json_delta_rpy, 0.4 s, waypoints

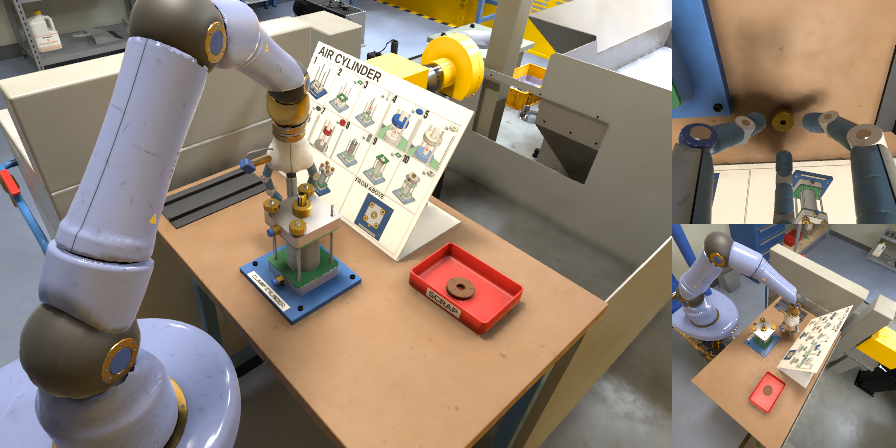R 527 194 49, 0 0 -100, 64 77 0, 42, tips 0 -29 147, 25 14 146, -25 15 146. Base. Camera 1 -407 646, 57 52 -64, 69 -72 3

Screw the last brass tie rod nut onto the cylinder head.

{"arm": {"position": {"x": -2.3, "y": -1.2, "z": -30.0}, "thumb": {"thumb_x": 0.0, "thumb_y": 0.2, "thumb_z": -0.1}, "index": {"index_x": -0.1, "index_y": -0.1, "index_z": -0.1}, "middle": {"middle_x": 0.0, "middle_y": 0.1, "middle_z": 0.0}}}
